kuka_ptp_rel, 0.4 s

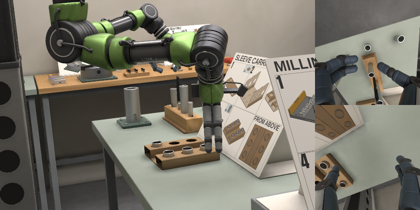R joints 37 -7 99 39 -102 79, 377 -357 962, 0 -1 -100, -34 -94 1, 126, tips 0 -75 145, 12 74 147, -12 74 147. L joints 29 -1 103 30 -75 130, 476 382 1021, 0 0 -100, 94 -33 0, 39, tips 0 29 130, 12 -27 130, -12 -28 130. Torso joints 845. Base. Camera -8 -1388 1284, 23 95 -21, 97 -25 -6

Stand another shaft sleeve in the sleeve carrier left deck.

R: PTP_REL {A1 -0.06, A2 0.03, A3 -0.05, A4 -0.01, A5 0.04, A6 0.04}
R: GRIP(125.7)
L: PTP_REL {A1 -0.59, A2 0.84, A3 -12.99, A4 2.10, A5 10.75, A6 -5.76}
L: GRIP(39.6)
